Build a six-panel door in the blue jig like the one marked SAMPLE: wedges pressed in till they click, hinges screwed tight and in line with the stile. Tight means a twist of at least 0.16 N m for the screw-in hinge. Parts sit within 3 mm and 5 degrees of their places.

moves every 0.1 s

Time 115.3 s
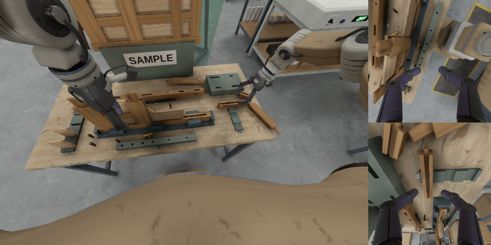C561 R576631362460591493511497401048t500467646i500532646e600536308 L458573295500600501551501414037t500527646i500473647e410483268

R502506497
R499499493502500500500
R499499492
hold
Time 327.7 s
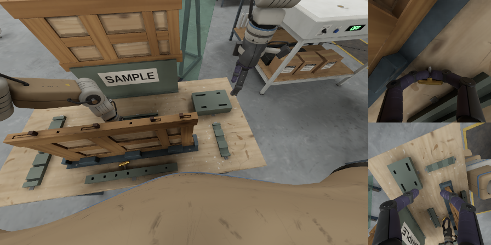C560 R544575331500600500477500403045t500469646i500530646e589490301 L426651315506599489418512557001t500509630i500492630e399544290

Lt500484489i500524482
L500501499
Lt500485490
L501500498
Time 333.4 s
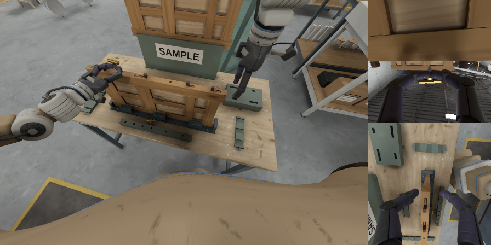C561 R544574326500600500477500403045t500469646i500530646e593489295 L435578357537507593407500537000t500508630i500493630e370549254

L502505496511498496500
hold
hold
hold
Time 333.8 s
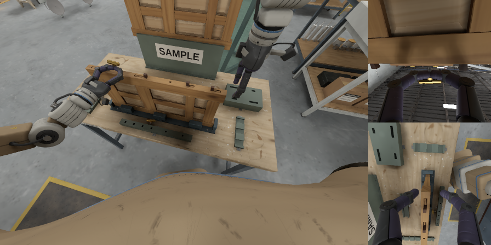C561 R544574326500600500477500403045t500469646i500530646e592489295 L435579357536500593407499536000t500508630i500493630e372555255

hold
hold
L502501498
L502502497
hold
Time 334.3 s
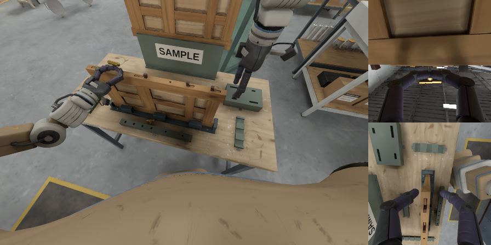C561 R544574326500600500477500403045t500469646i500530646e592489295 L435580357536500593407499536000t500508630i500493630e372555255

hold
hold
L502500498501499500500
L502502498502497499500
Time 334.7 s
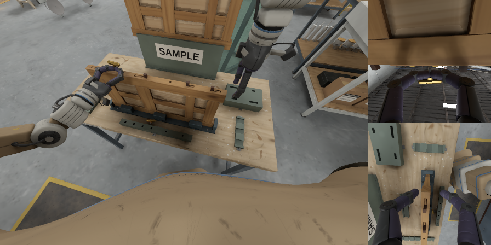C561 R544574326500600500477500403045t500469646i500530646e592489295 L435579357535499594406499535000t500509630i500493630e372556255

L503503498503495499500
L503504498503494499500
L503504498502495499500
L503505497
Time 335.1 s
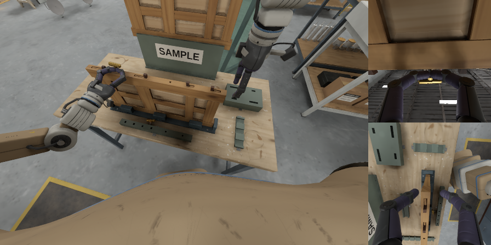C561 R544574326500600500477500403045t500469646i500530646e592489295 L436581357528496596404500528000t500509630i500493630e375560257

L502505497501499500500
L502505497
L502504497
hold
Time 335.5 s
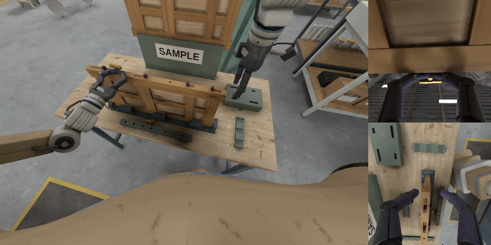C561 R544574326500600500477500403045t500469646i500530646e592489295 L436583357527495596404500527000t500509631i500493631e376562257

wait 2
Lt500492495i500515489
Lt500499499i500502499
Lt500502500i500498500
Lt500504500i500496500
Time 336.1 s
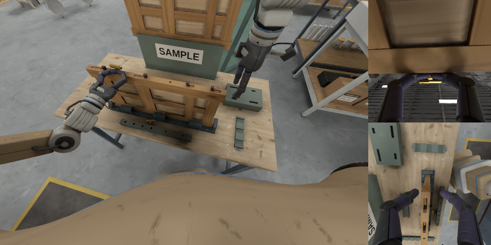C561 R544574326500600500477500403045t500469646i500530646e592489295 L436583357528496596404500528000t500509630i500492631e376562257

Lt500509501i500491500
Lt500509501i500490500
Lt500508500i500490500
Lt500505499
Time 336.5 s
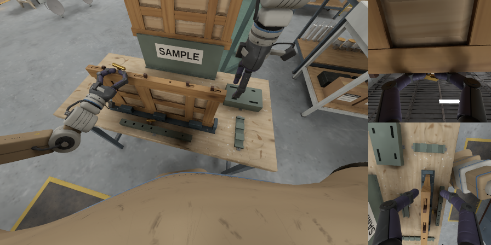C561 R544574326500600500477500403045t500469646i500530646e592489295 L436583357528496596404500528018t500518631i500484631e376562257

Li500496500
Lt500501499
L501501497t500497499i500500499
Lt500492498i500508497
L501501496t500487495i500516492
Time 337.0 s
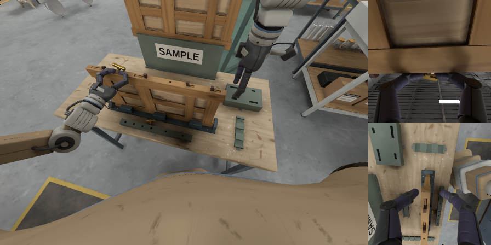C561 R544574326500600500477500403045t500469646i500530646e592489295 L435583357527496596404500527020t500518629i500482630e376562257

L501501495t500484492i500522487
L501501494t500489494i500516491
L501501492t500497499i500506499
L500500490t500501502i500501502
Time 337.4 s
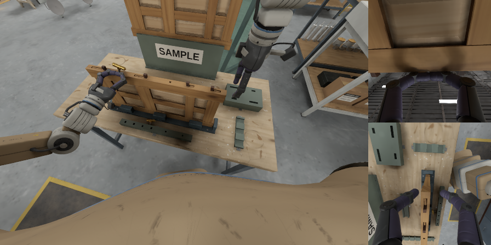C561 R544574326500600500477500403045t500469646i500530646e592489295 L435583355528496596404500528000t500507625i500494624e376562256

L499499487t500511506i500490506
L497495482t500509504
L495488474
L495486474
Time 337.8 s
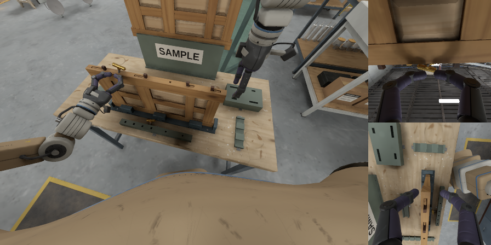C561 R544574326500600500477500403045t500469646i500530646e592489295 L433581349527496596404500527014t500516630i500486630e372561251

L498491483
hold
hold
L502501498
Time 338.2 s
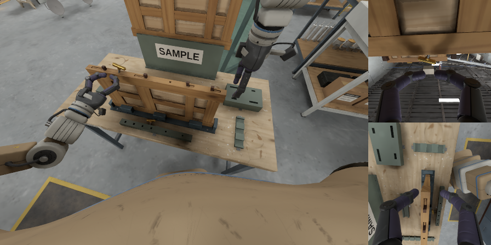C561 R544574326500600500477500403045t500469646i500530646e592489295 L432578345527496596404500527016t500517630i500485630e371559248

L504509498494500501500t500499500
L510527498481500504500
L514542499469500506500e501476520
L515549499465500507500e505468530
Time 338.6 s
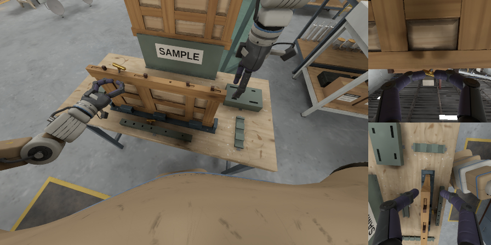C561 R544574326500600500477500403045t500469646i500530646e592489295 L435588346527519594404503527015t500516630i500484630e370555250

L515552498463499507500e514465542
L516552496463498508500e526466553
L516551492462497509500
L519551487460497510500
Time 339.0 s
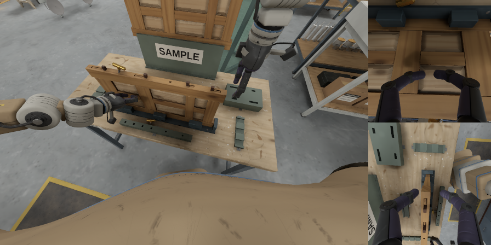C561 R544574326500600500477500403045t500469646i500530646e592489295 L441611345522564574403506523015t500516630i500484630e377543267

L521550483459496510500
L525548478459495510500
L527547474460495510500
L525543472463496510500
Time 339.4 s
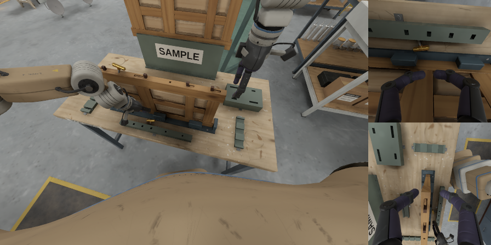C561 R544574326500600500477500403045t500469646i500530646e592489294 L449632337507595530401503514015t500516630i500484630e402543286

L521535475470497508500e583513523
L512518483483498505500
L504504492
L499501494
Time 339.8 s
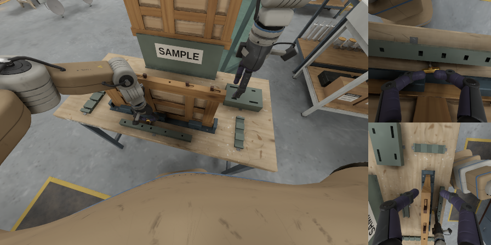C561 R544574326500600500477500403045t500469646i500530646e592489294 L454640331500600504401499510015t500516630i500484630e420544292

hold
hold
L499510495
L498518496
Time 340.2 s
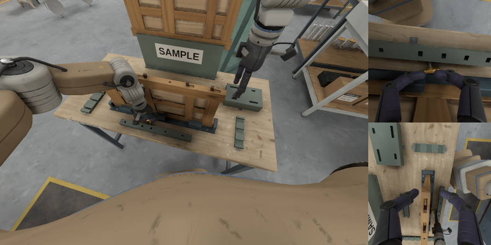C561 R544574326500600500477500403045t500469646i500530646e592489294 L455642331500600503401499510015t500516630i500484630e421546292

L497520496500501501500
L497518495
L498515495500500501500
L499513495
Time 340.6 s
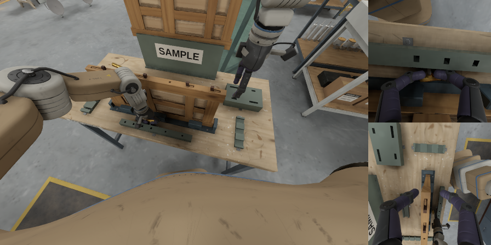C561 R544574326500600500477500403045t500469646i500530646e592489294 L454650331499600503401498511015t500516630i500484630e424550291

L499508494
hold
L498500494
hold
hold
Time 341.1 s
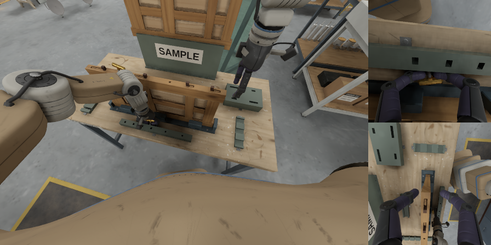C561 R544574326500600500477500403045t500469646i500530646e592489294 L454652332499600503401498511015t500516630i500484630e425552291

hold
L498500494
L497500495
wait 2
L498500493
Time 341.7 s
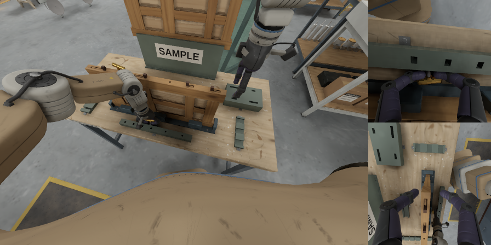C561 R544574326500600500477500403045t500469646i500530646e592489294 L454652332499600503401498511015t500516630i500484630e425552291

hold
Lt500495500i500504500
hold
Li500504500
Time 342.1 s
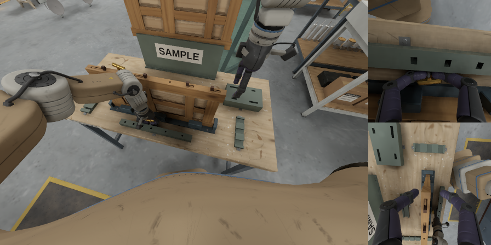C561 R544574326500600500477500403045t500469646i500530646e592489294 L454652332499600503401498511008t500512630i500487630e424552291

Lt500497500i500505500
Lt500497500
Lt500497500i500505500
Lt500499500i500499500
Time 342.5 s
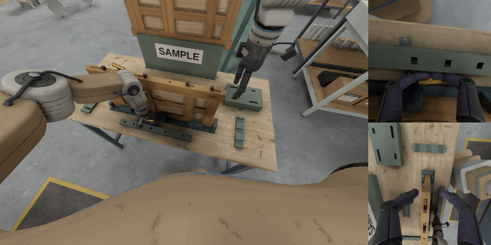C561 R544574326500600500477500403045t500469646i500530646e592489294 L454652332499600503401498511002t500509630i500491631e424552291

L498501494t500498498i500505497
hold
Lt500498498i500506497
L498501494
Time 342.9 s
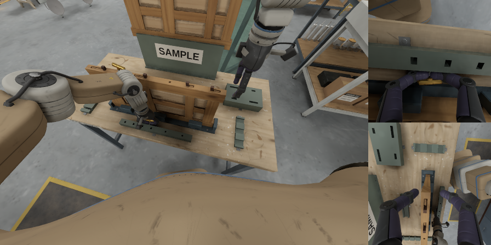C561 R544574326500600500477500403045t500469646i500530646e592489294 L454652332499600503401498511001t500509629i500491630e424552291

L498502494i500505498
hold
hold
hold
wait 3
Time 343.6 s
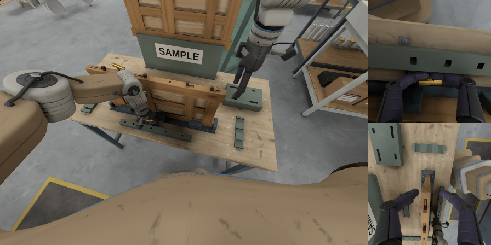C561 R544574326500600500477500403045t500469646i500530646e592489295 L454652332499600504401498511001t500509629i500491630e425552291

L498496494
L498491494
R499500496 L499485494
L499480494500500500500t500497499i500505498
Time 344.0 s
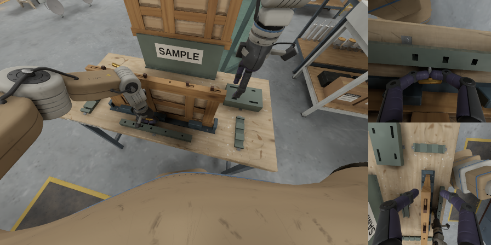C561 R544574326500600500477500403045t500469646i500530646e592489294 L454648332499600504401498511001t500509629i500492630e423550291

L499473494501501499500t500496498i500506497
L499469493501501499500i500507496
L499460494503501498500t500495497i500508495
L500455494503501497500t500494497i500509495
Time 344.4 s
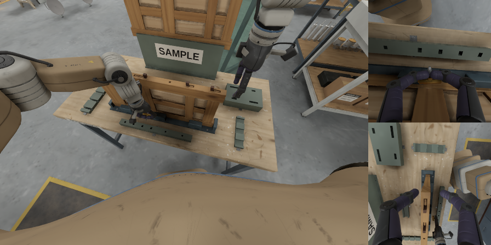C561 R544574326500600500477500403045t500469646i500530646e592489294 L454633332501600508401500512001t500509630i500492630e416542291

L501450495504501496500
L501452495504501496500t500493496i500510494e491474499
L500469496i500512493
L500488496
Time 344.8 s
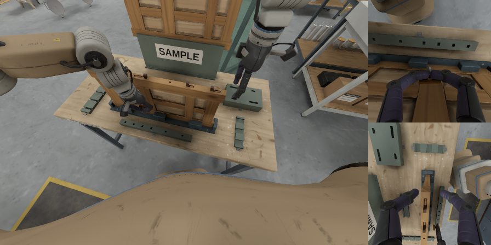C561 R544574326500600500477500403045t500469646i500530646e592489295 L454618332506599513401504514000t500509630i500492631e409532290

Lt500492495i500513492
Lt500491494i500514491
B500501500
Lt500490494i500516490 B496508500
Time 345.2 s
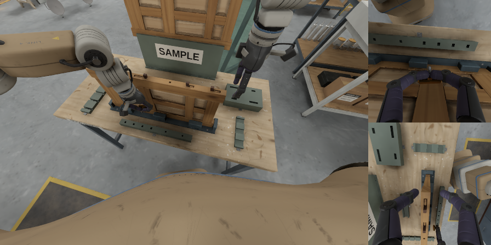C561 R544575326500600500477500403045t500469646i500530646e592489294 L454617331505599512401504514000t500509630i500492631e409531290

B489521499
Lt500489493i500517488 B483533499
Lt500488492i500518487 B481538499
B483535499
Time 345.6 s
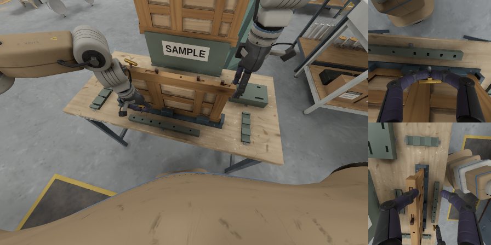C561 R544574326500600500477500403045t500469646i500530646e594489296 L454617331506599513401504514000t500508630i500492631e410531291

Lt500487491i500520486 B488525499
hold
Li500521484
Lt500486490i500522483
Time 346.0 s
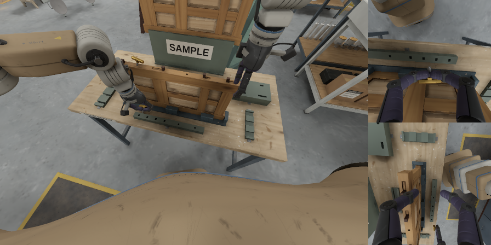C561 R545575326499600500477500403045t500469646i500530646e592489294 L455618332505599512401504514000t500508630i500492631e410531290

L500500496
Lt500485489i500523482
hold
Li500524481
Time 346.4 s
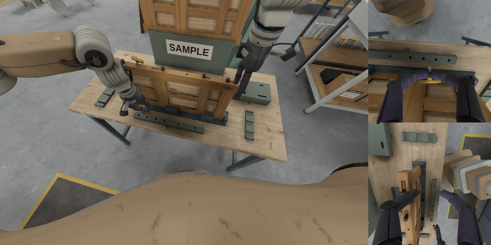C561 R544574326500600500477500403045t500469646i500530646e592489295 L454617331506599513401504514000t500508630i500492631e409531290

Lt500484488i500525480
hold
hold
L513482505514504494500
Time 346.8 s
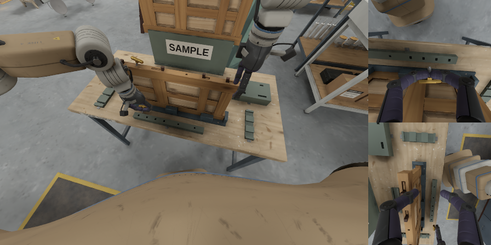C561 R544574326500600500477500403045t500469646i500530646e592489294 L455617332506599514401504514000t500508630i500492631e409531290

L526463513528508487500
R500500496 L532453516535509484500
L534453516536509484500
R500501497 L535454516537508485500
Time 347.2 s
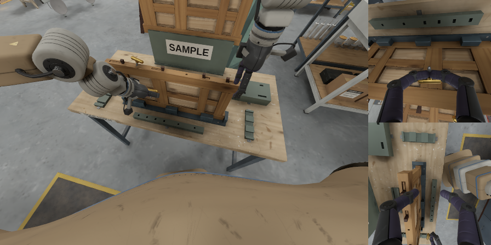C561 R545574326500600500477500403045t500469646i500530646e592489295 L469598341530578555406513532000t500507630i500492631e398530285

L536456516537507487500e485526492
L538460516536506488500e493534494
L540465515534505489500e501550495
L544470513532503490500e516564498
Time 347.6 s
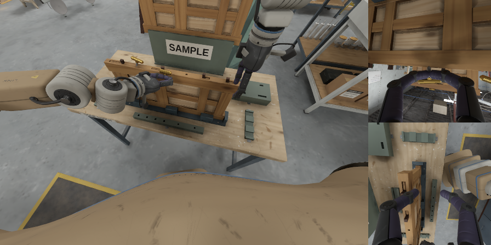C561 R545575326500600500477500403045t500469646i500530646e592489295 L485582349545538581411509545000t500507630i500492631e394542282

L545476512530502491500e534560504
L543485510527501492500e546546508
L538493508524500493500e549535507
L526504504518500495500e539527502
